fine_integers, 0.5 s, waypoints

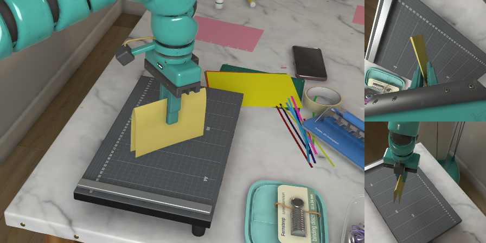R 615 -48 867, 0 0 -100, -1 100 0, 10. Camera 178 -721 1428, 46 67 -58, 85 -53 7
61485,-4827,86697,-81,31416,-14,1038

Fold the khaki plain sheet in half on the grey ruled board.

61188,-4173,86497,13,31446,29,538
